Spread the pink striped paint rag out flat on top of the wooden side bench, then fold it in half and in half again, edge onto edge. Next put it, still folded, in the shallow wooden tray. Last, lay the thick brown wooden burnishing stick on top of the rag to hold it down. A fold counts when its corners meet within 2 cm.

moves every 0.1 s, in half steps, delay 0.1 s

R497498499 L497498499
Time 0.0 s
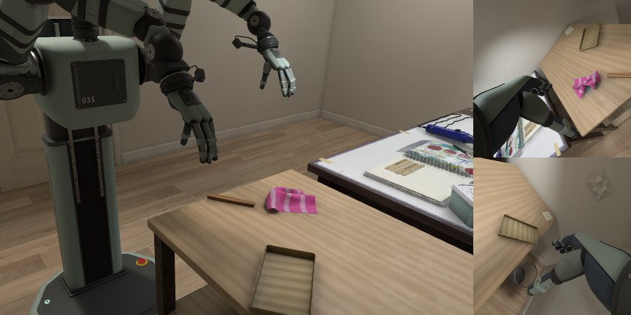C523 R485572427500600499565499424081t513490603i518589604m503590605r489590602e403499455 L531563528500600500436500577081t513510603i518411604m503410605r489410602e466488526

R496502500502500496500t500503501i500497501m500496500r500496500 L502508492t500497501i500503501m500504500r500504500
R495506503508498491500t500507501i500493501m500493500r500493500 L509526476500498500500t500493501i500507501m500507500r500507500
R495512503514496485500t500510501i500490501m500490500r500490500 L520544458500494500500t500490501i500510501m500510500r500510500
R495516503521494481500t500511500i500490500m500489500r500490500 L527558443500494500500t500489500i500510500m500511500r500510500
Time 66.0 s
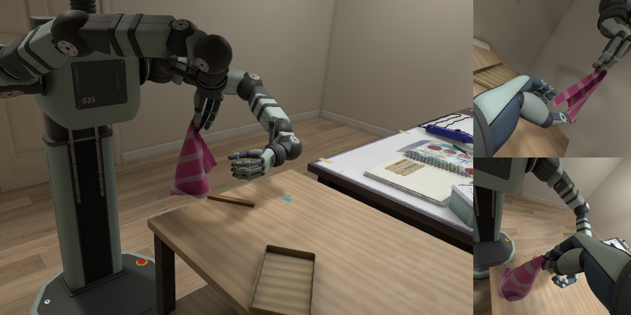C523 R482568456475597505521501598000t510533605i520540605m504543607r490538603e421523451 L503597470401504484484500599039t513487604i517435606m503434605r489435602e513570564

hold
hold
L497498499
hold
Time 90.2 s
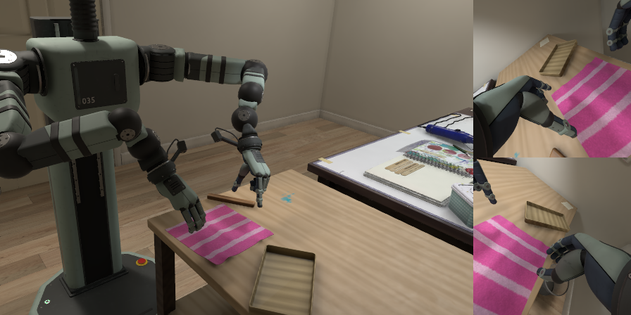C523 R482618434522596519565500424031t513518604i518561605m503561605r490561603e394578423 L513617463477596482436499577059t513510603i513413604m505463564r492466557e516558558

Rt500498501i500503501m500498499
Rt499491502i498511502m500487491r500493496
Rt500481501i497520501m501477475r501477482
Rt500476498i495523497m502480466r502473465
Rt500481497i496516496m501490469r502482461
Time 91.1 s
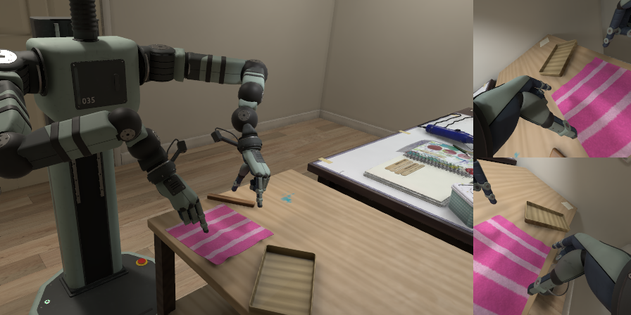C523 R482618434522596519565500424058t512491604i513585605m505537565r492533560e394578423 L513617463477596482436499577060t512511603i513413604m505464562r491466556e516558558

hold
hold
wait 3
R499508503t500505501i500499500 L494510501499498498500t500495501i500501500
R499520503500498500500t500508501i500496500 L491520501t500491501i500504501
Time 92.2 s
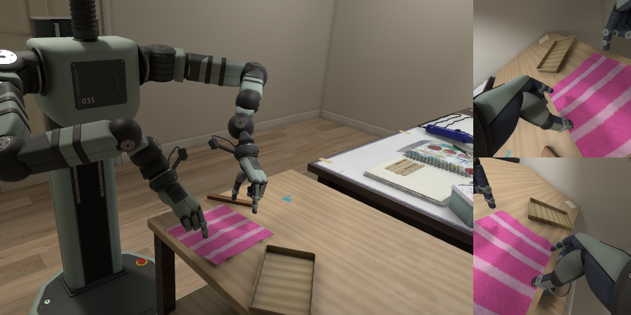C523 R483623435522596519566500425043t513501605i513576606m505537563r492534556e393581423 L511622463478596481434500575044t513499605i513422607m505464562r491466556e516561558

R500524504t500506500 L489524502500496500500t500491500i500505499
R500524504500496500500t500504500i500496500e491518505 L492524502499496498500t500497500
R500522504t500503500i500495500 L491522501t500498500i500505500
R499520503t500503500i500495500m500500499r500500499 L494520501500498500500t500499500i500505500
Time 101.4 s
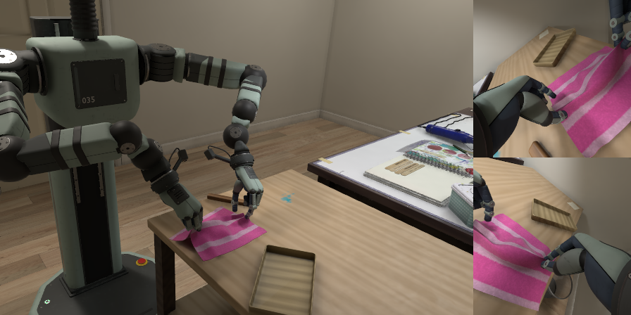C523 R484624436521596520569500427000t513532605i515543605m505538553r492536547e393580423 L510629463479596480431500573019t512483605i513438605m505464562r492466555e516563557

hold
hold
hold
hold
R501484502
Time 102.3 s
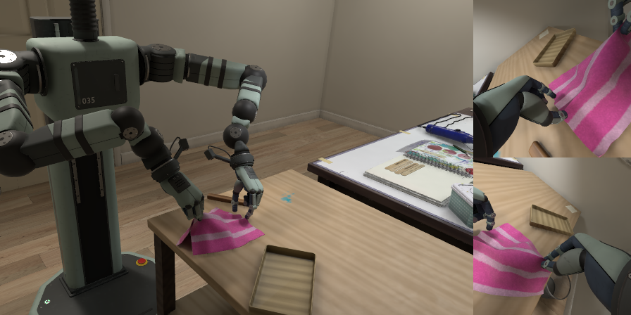C523 R484617436521596520569500427000t513532605i515543605m505538553r492536547e395578423 L510629463479596480431500573019t512483605i513438605m505464562r492466555e516563557

R497490499
hold
hold
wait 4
L486498492500494500500t500497500i500502500
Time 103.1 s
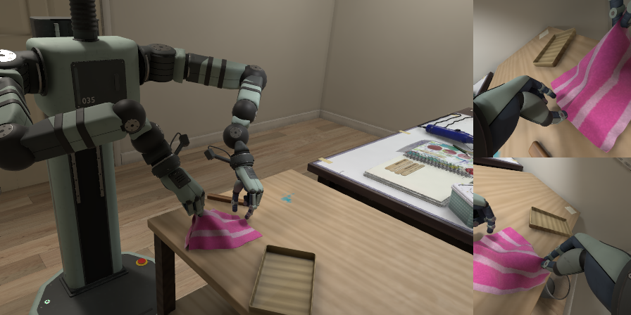C523 R485614436521596520569500427000t513533605i515543605m505538553r492536547e396574422 L510629463479596480431500573019t512483605i513438605m505464562r492466555e516563557

L477500484500490500500
L477502481500492500500t501491499i501507499m500500499r500500499
L484506488500494500500t500499500i500502500m500499500r500499500
L491510496t500495499i500505499r500500499
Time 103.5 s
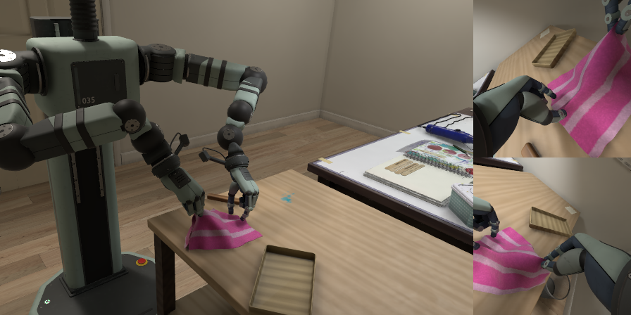C523 R485614436521596520569500427000t513533605i515543605m505538553r492536547e396574422 L506630461480596479428500569014t513479605i513441605m505464562r492466555e516564553

L496512500t499503500i499499500m500500501r500500501
L498510501
L498510501
Lt500501500
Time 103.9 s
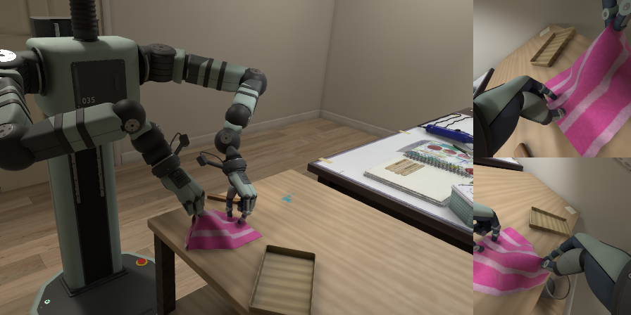C523 R485614436521596520569500427000t513533605i515543605m505538553r492536547e396574422 L506632460480596479427500568013t512478604i513443605m505463563r492466555e515565552

hold
hold
L497500499
L497502499
L496504500
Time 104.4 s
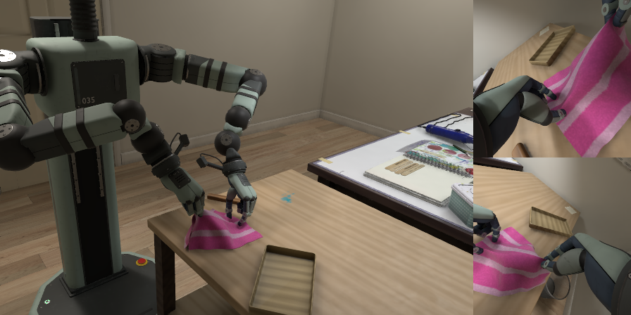C523 R485614436521596520569500427000t513533605i515543605m505538553r492536547e396574422 L506633460480596479427500568014t512480604i513442605m505463563r492466556e515565552

L496506500
L495508499
Li500499501
hold
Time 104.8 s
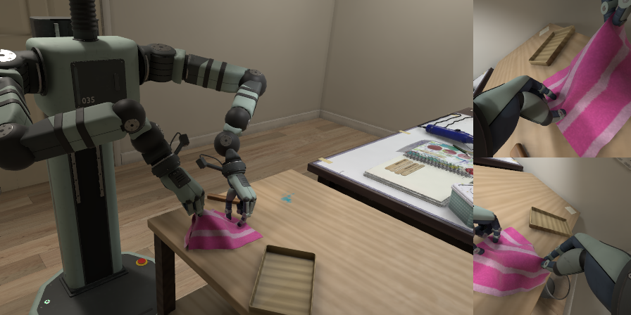C523 R485614436521596520569500427000t513533605i515543605m505538553r492536547e396574422 L505633460480596478427500568014t512479604i513442605m505463563r492466556e515565551

Lt501501501
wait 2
L497510502
hold
L498498501t500497500i499502500
L498492501t500494499i500506499m500500499r500500499
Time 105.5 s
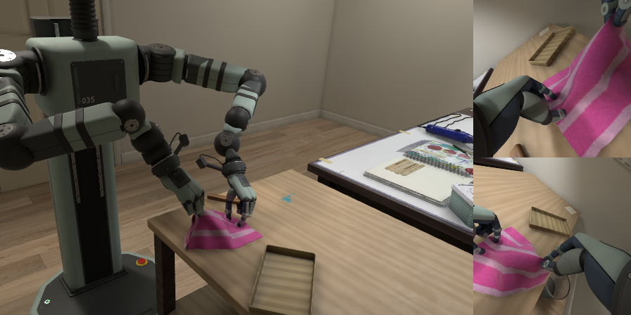C523 R484614436521596520569500427000t513533605i515543605m505538553r492536547e396574422 L505633460480596478427500568014t513479605i513442606m505464563r492466556e515565551

L499490498t501488497i502513497m500500497r500500498
L500494500t502484495i503516495r500500497
L500500500t501489497i502510497m500500497
L498510501t499508502i498491502m500500502r500500502
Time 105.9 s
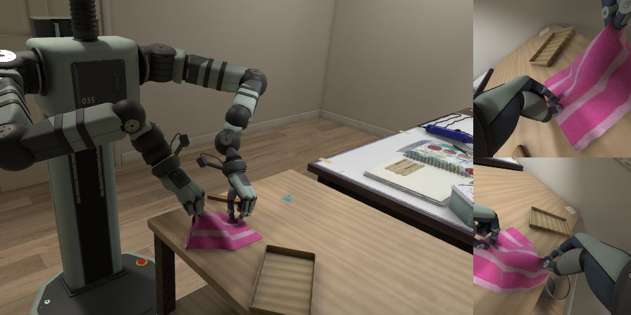C523 R485615436521596520569500427000t513533605i515543605m505538553r492536547e396574422 L506632459480596479427500568000t514469602i514454603m505463560r492466554e515565551

L497512499t498510503i497488503m500500502
L498508501t499511503r500500502
Lm500500501
L498500501500500500500t499506501i499495501
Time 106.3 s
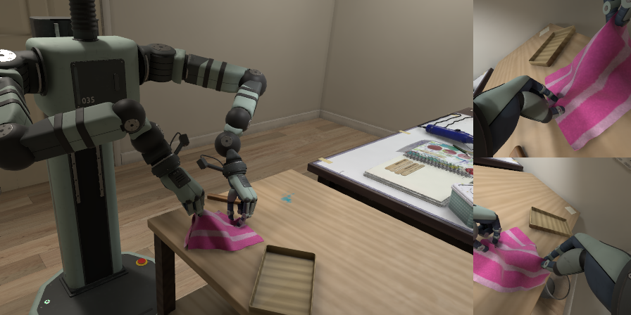C523 R484614436521596520569500427000t513533605i515543605m505538553r492536547e396574422 L506633459480595478427500568007t513474604i513447605m505463562r492466556e515565551

Li499495501
Lt498504500
hold
hold
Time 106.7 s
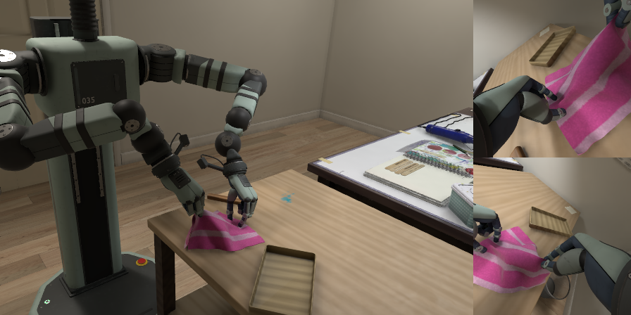C523 R485615436521596520569500427000t513533605i515543605m505538553r492536547e396574422 L506633459480595478427500568012t513478605i512444606m505463562r492466556e515565551

Lt499501500i500498500
Lt499500500i500499500
L496506500t500499500
hold
Lt500498500i500500499
Li500501500
Lt500498500i500501500
Lt500498500i500501500
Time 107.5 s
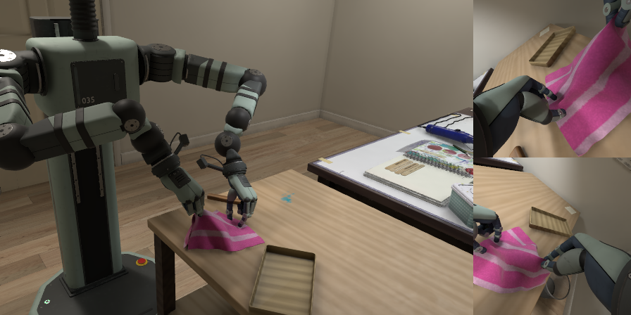C523 R485614436521596520569500427000t513533605i515543605m505538553r492536547e396574422 L506633459480595478427500568012t512478605i512443605m505463562r492466556e515565551

R498498501 Lt500497500
Li500502500
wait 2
L498492501t500498499
L498486501
L501482497
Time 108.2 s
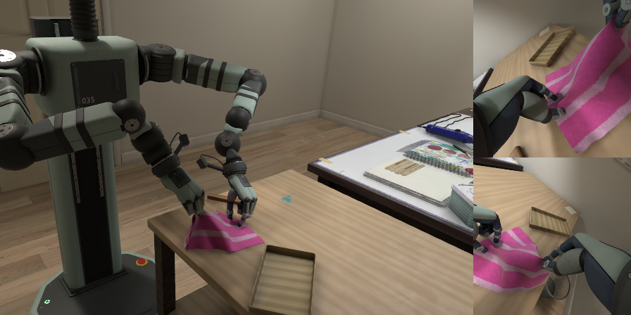C523 R485614436521596520569500427000t513533605i515543605m505538553r492536547e396574422 L506633459480595478427500568009t513476605i513445606m505464562r492466556e515565551

L504484495t500501500
L508488491
L510492490
L507496492
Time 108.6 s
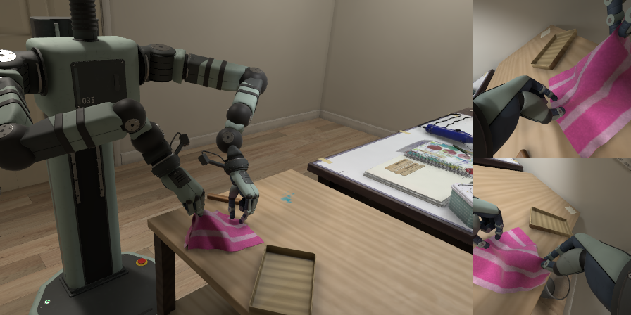C523 R485614436521596520569500427000t513533605i515543605m505538553r492536547e396574422 L507630458480595478427500568009t513476604i513445606m505464562r492466556e516563550

hold
hold
hold
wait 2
L498502501t500502501i500498500
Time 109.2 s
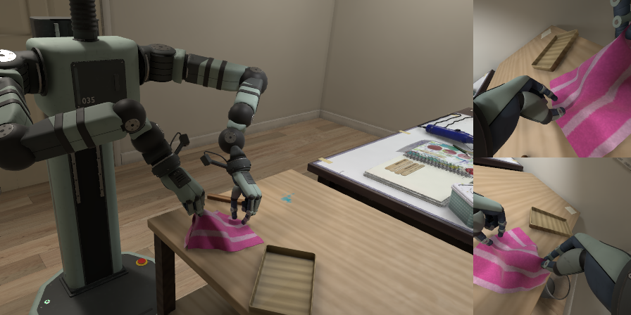C523 R485614436521596520569500427000t513533605i515543605m505538553r492536547e396574422 L508630457480595478427500568009t513476604i513445606m505464562r492466556e516563549

L498506501
L497510499t500502500i500498500
L496510500
L496508500
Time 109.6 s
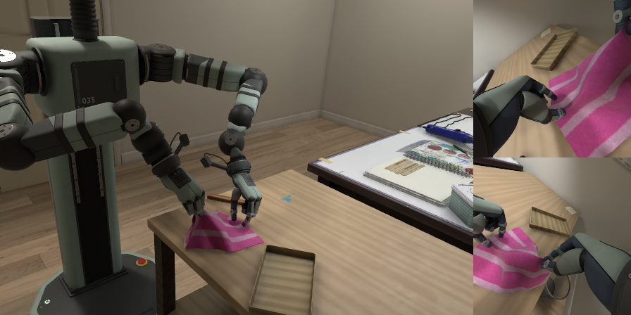C523 R485614436521596520569500427000t513533605i515543605m505538553r492536547e396574422 L508631457480595478427500568012t512478605i513444606m505463562r492466556e516564549

L498508501
hold
hold
hold
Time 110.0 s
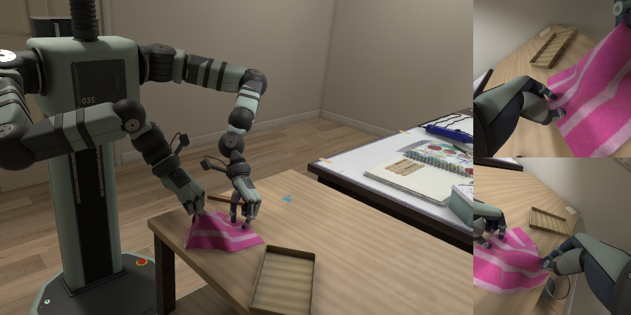C523 R485614436521596520569500427000t513533605i515543605m505538553r492536547e396574422 L508633457480595478427500568012t512478604i513443606m505463562r492466556e515565549

hold
L497502499
L495504499
L495506499
L496508500
hold
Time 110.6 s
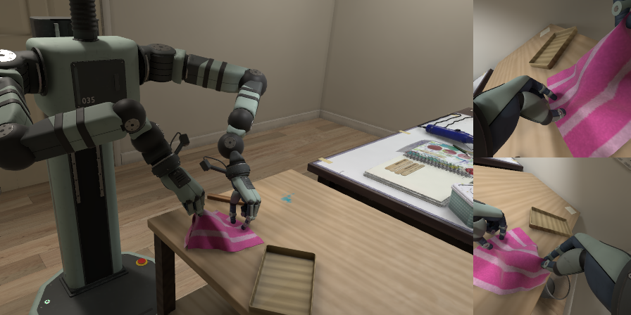C523 R485614436521596520569500427000t513533605i515543605m505538553r492536547e396574422 L508633456480595478427501568012t512478604i513444605m505464562r492466556e515565549

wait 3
Li499498500
hold
Lt500500501
hold
Li500498500
hold
hold
Lt500501500i500501500
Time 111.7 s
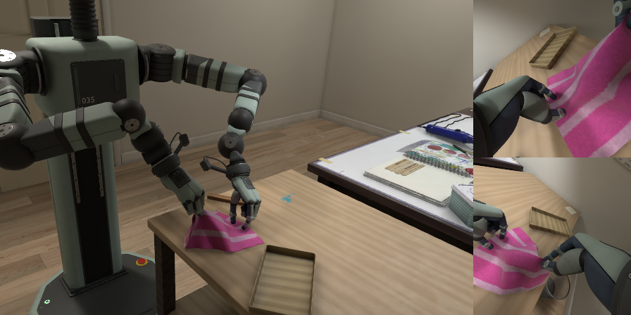C523 R485614436521596520569500427000t513533605i515543605m505538553r492536547e396574422 L508633456480595478427500568013t513478605i513442605m505464562r492466556e515565549

hold
hold
hold
hold
hold
Lt500501500
hold
hold
hold
Li500501500
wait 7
Lt501500500
Lt501500500
Lt500499500
Lt499500500
Lt500497500i500503500
Lt500496500i500505500
hold
L497508502t499496500i500505500
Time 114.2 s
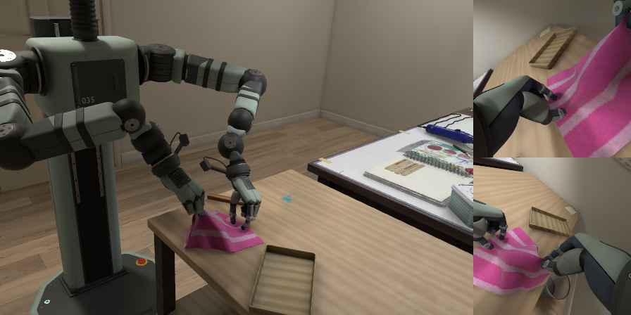C523 R485614436521596520569500427000t513533605i515543605m505538553r492536547e396574422 L508633456480595478427501568011t513477604i513445605m505464562r492466556e515565549

Lt499496500i500505500
Lt499496500i500505500
Lt499495500i501506500
L497510502t499495500i501506500
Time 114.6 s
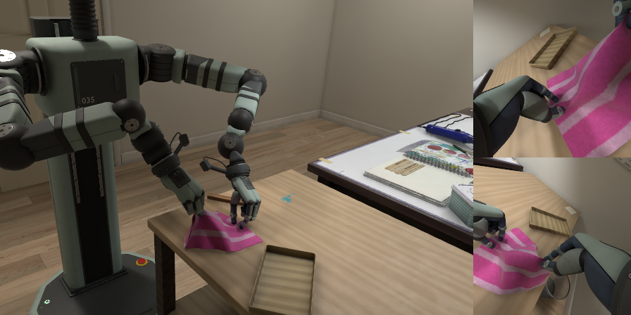C523 R485614436521596520569500427000t513533605i515543605m505538553r492536547e396574422 L508633456480595477427501568005t513474605i513450606m505464562r492466556e515565549

Lt499495500i501506500
L498508504t499494500i501506499
Lt499494499i501506498
Lt499493499i501506498
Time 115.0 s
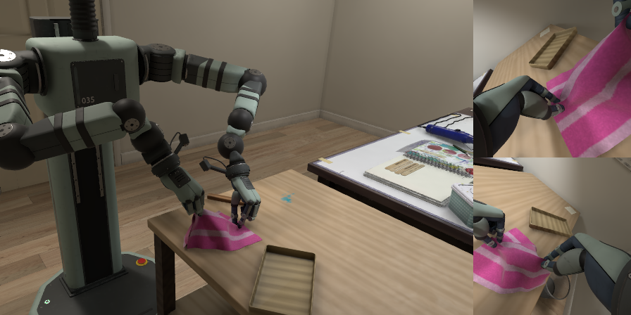C523 R484614437521596520569500427000t513533605i515543605m505538553r492536547e396574422 L508633456480595477427501568000t514471605i514455606m505464562r492466556e515565549

Lt499494498
Lt500488496i502512496m500500498r500500498
Lt500482493i503518492m500500497
Lt501481492i503519491r500500497
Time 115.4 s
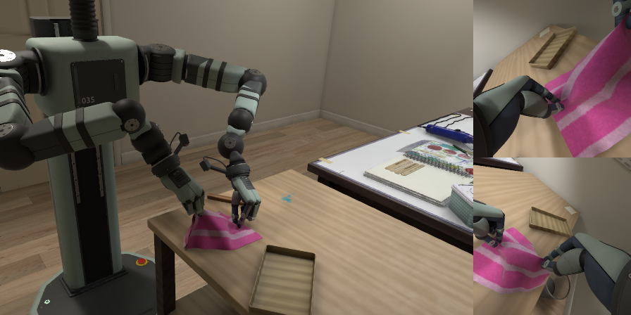C523 R485614436521596520569500427000t513533605i515543605m505538553r492536547e396574422 L508633456480595478427500568000t514469605i515457606m505463561r492466555e515565549

Lm500500497
Lr500500498
Lm500500497r500500498
Lr500500498
Lm500500497r500500498
L498494501r500500498
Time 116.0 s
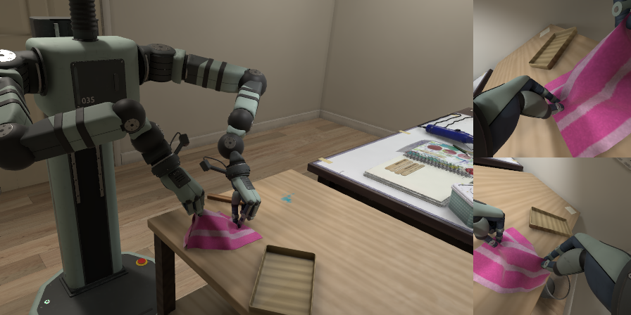C523 R485614436521596520569500427000t513533605i515543605m505538553r492536547e396574422 L508633456480595477427501568000t514469605i514457605m505463556r492466551e515565549

L499486503m500500498r500500498
L499478503m500499498r500499498
L499472505
L498474504
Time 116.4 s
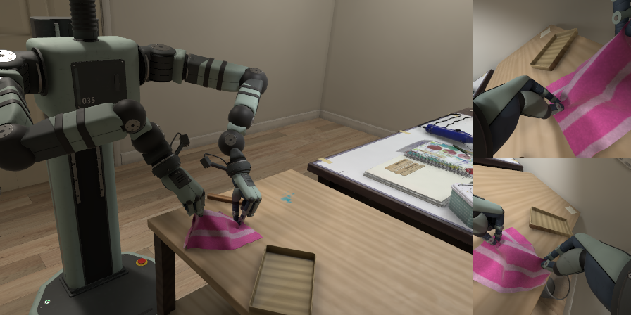C523 R485614436521596520569500427000t513533605i515543605m505538553r492536547e396574422 L508630457480595478427500568000t514469605i514457605m505463554r492466548e516563549

Lr500499499
hold
hold
Lr500499500
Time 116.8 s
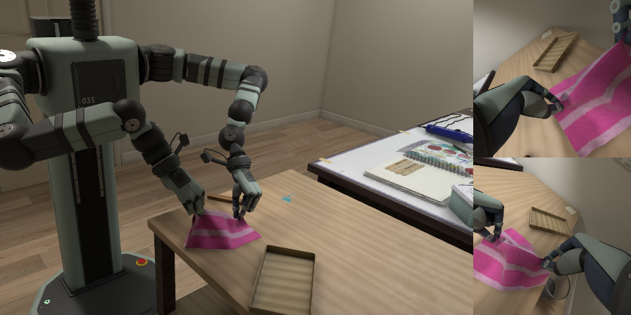C523 R485614436521596520569500427000t513533605i515543605m505538553r492536547e396574422 L508628457480595478427500568000t514469605i514457605m505462553r492464547e516562549

hold
L497498499
R495496496499500498500 L501482497499502498500
R495492487496502498500e490492490 L504458495498504497500
R493488481495502496500e489482488 L509442492497504495500
R495486480495502496500e488482486 L509438488497506495500
